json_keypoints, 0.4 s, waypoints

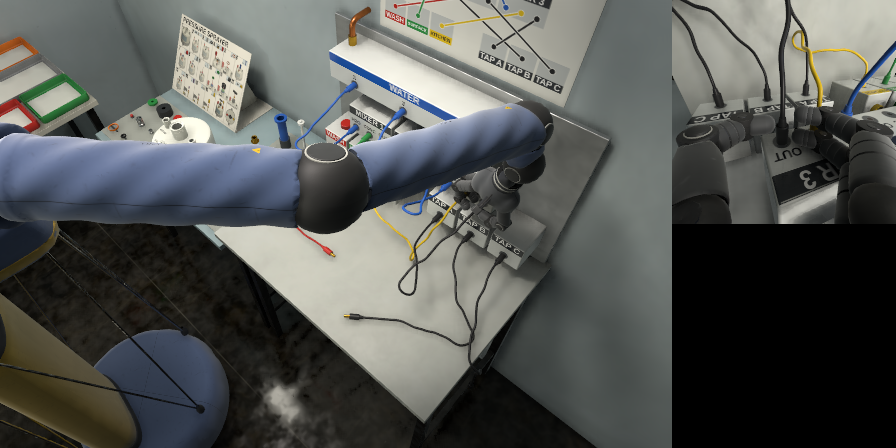R 940 -592 1022, 10 34 -94, -4 94 33, 20, tips 0 -22 159, 15 21 160, -15 21 160. Base. Camera 254 -969 1961, 35 49 -80, 76 -64 -6
{"arm": {"points": [928.2, -632.6, 1134.3, 941.1, -611.3, 1015.2, 939.7, -573.3, 1028.7], "thumb": [0.0, -22.1, 158.9], "index": [15.2, 20.8, 160.0], "middle": [-15.2, 20.8, 160.2]}, "base": [0.0, 0.0, 0.000]}

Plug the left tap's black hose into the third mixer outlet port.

{"arm": {"points": [913.7, -640.5, 1152.3, 926.8, -619.8, 1033.1, 925.6, -581.0, 1046.8], "thumb": [0.0, -22.3, 158.9], "index": [15.2, 21.6, 160.5], "middle": [-15.2, 21.1, 160.2]}}
